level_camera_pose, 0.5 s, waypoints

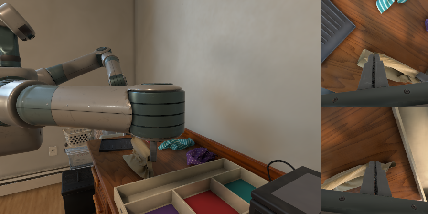R -22 341 713, -1 99 14, -6 14 -99, 3. L -125 295 870, 27 96 5, 89 -23 -41, 2. Base. Camera 423, 0 18 98, 100 -2 0
R494585428499599514494514401003 L469574468527596505589477459002 B500500500

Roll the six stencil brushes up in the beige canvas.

R493586427499599514494513401004 L467574467527596505589478459001
